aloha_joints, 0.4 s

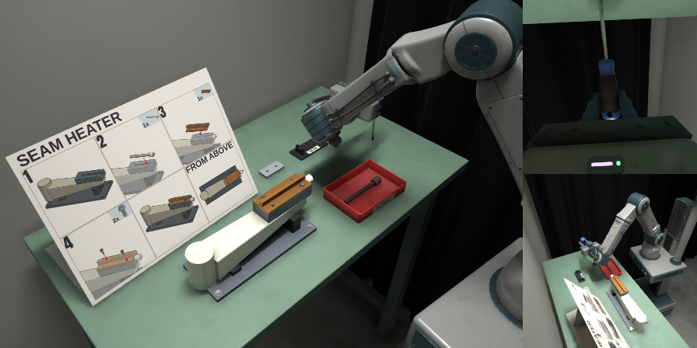R joints -21 32 -1 109 -82 89 -40, 569 -52 168, 24 -97 -9, 97 24 -1, 33. Torso joints 430. Camera -62 712 730, 62 -43 -66, -57 -82 -1
[-0.358, 0.553, -0.018, 1.899, -1.431, 1.556, -0.692, 0.30, 0.430]

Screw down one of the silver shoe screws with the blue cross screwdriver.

[-0.262, 0.442, 0.054, 1.860, -1.236, 1.362, -0.862, 0.24, 0.429]
